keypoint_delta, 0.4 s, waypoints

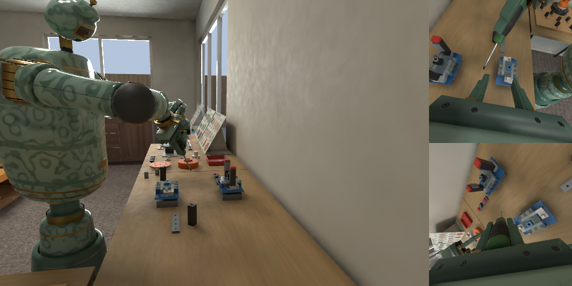R -125 213 963, 33 82 48, -31 57 -76, 29. L -156 232 1091, 7 71 -70, -99 0 -11, 48. Base. Camera 1216, 0 20 98, 100 -1 0

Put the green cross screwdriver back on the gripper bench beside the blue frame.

R530516477419498523453469567 L520468433501500500501500500 B500500500
